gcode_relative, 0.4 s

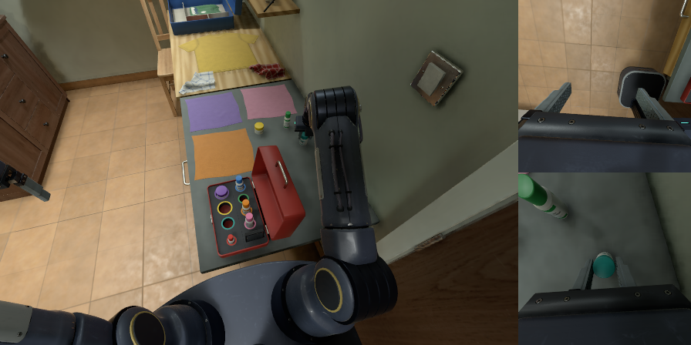R 652 -390 825, 24 -8 -97, -30 -95 0, 36. L 419 459 1074, 0 0 -100, 0 -100 0, 110. Base. Head -15 55. Camera 43 -18 1533, 55 -15 -82, -26 -97 0

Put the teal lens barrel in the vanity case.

T1 G91 G1 X-0.1 Y0.1 Z0.4 A-0.1 B-0.2 C0.0 S23.0
